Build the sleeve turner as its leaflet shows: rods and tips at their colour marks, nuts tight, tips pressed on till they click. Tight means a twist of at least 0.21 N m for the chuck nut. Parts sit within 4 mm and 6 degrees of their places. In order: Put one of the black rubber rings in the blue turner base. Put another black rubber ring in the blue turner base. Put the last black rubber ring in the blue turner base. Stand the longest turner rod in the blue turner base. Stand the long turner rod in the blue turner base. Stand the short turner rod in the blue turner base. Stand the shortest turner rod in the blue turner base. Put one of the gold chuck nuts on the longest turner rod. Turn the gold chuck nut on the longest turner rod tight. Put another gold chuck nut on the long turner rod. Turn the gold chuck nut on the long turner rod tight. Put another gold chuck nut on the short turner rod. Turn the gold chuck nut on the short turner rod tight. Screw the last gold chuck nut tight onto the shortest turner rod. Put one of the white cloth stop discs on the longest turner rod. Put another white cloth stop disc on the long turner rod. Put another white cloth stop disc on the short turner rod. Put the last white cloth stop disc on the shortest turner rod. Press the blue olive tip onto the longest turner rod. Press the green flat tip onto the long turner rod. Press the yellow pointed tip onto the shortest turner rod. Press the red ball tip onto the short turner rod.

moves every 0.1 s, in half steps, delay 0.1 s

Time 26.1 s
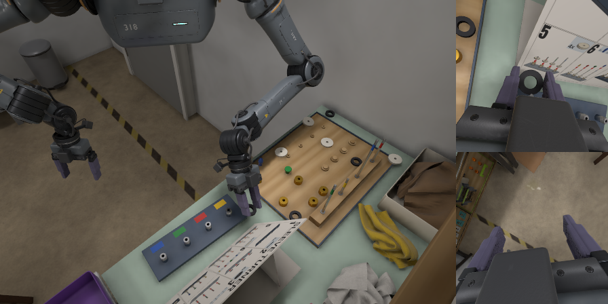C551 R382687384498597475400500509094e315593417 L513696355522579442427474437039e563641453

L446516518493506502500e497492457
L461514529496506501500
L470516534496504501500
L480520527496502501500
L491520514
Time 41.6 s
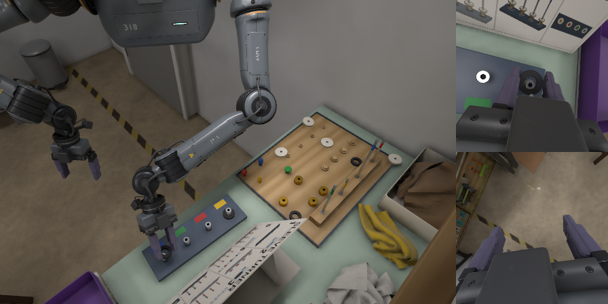C551 R381687384498597475400500509094e315593417 L453702326519575437424470442038e519637406

hold
L500504500
hold
hold
hold
L501504503
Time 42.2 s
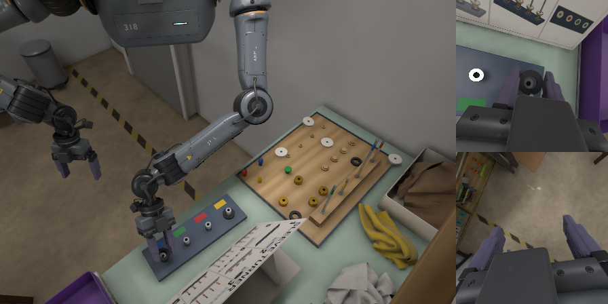C551 R382687384498597475400500509094e315593417 L452704326518575436424469443038e516637406

L501508504
L501510504501500498500
L497506501
L493504496
L493504496507500492500
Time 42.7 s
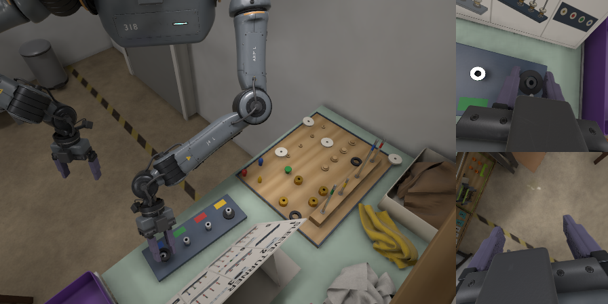C551 R382687384498597475400500509094e315593417 L452706326519575436424470443038e516637406

L494502498515500480500
L494502498521500473500
L496502499522500471500
L498504499518500478500
L500508500510500489500
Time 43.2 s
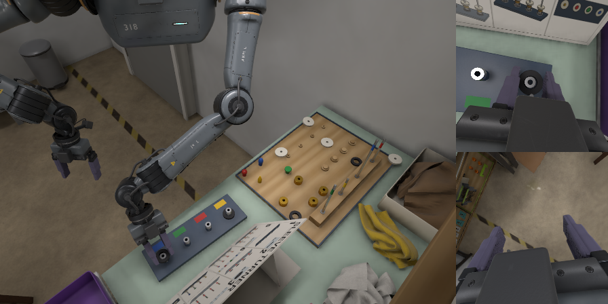C551 R382687384498597475400500509094e315593417 L451707326535578448420496440038e503635405

L501510503504500495500
L501512503
L502512501
L500512500
L500512500
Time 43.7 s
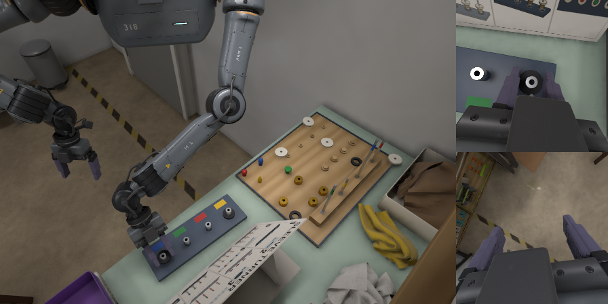C551 R382687384498597475400500509094e315593417 L451710326538578451420501440038e497634404

L500512500
L500512500
L498512499
L500512500
L500508500
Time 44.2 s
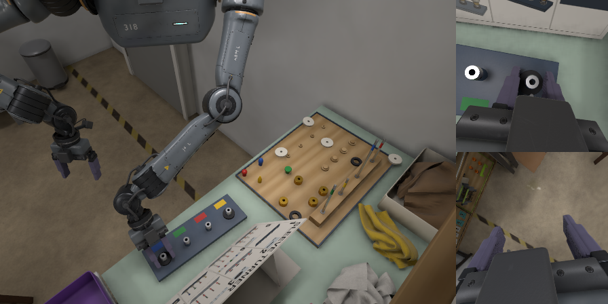C551 R382687384498597475400500509094e315593417 L451713326538578451420501440038e495634405

hold
hold
L500500500
hold
hold
hold
L500500500500500500514
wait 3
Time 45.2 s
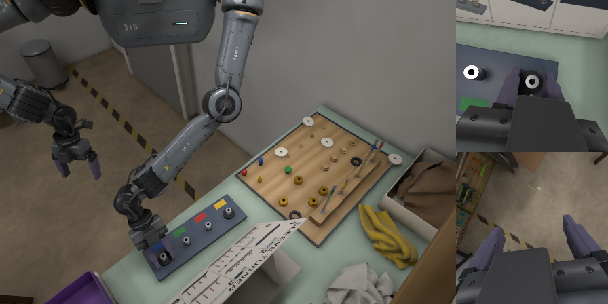C551 R382687384498597475400500509094e315593417 L451713326538578451420501440038e494634405

hold
hold
L497498501
L496494507
L491486514
L483474526
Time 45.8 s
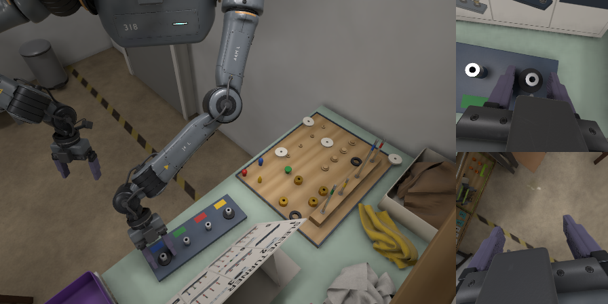C551 R382687384498597475400500509094e315593417 L450712327538578451420501440052e495634405

L477460532500502500500
L484448530500504500500
L503444522500506500500
L528438511500510500500
L550432502501514498500
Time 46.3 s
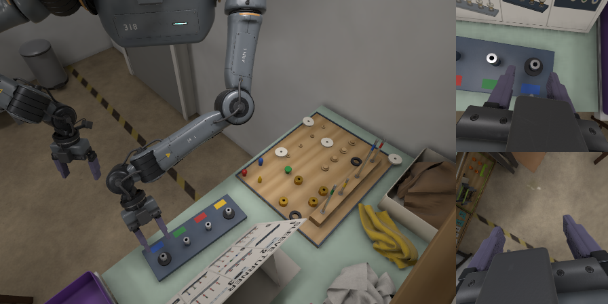C551 R382687384498597475400500509094e314593417 L448699334535579449418500443052e503637406

L563426494501516498500
L568422491500518500500
L571424494500520500500
L577428498501520498500
L585440505501522498500
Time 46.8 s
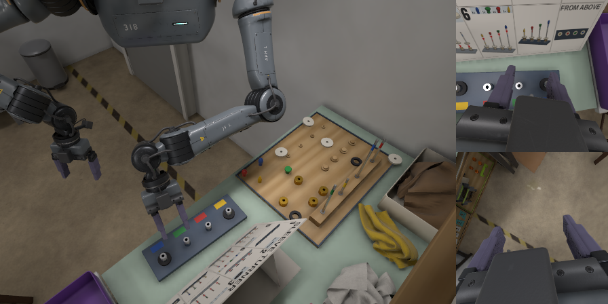C551 R382687384498597475400500509094e314593417 L465679333526579444409500458052e526639410

L593456512500522500500
L600476523500524500500
L601492531500524500500
L599508537500522500500
L595520538500522500500e543512600
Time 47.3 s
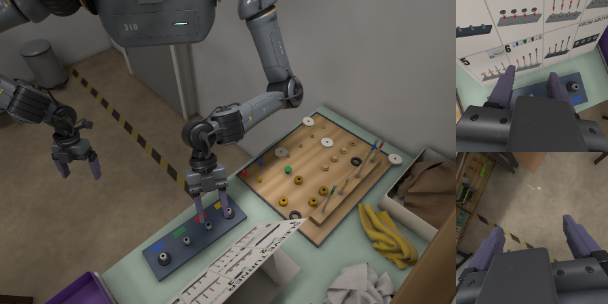C551 R382687384498597475400500509094e314593417 L492670338513579440402500480052e544646432

L591530538500522500500e543502592
L590534540501520498500e549492588
L587540543501518498500e559478583
L584546545500518500500
L584548545500518500500
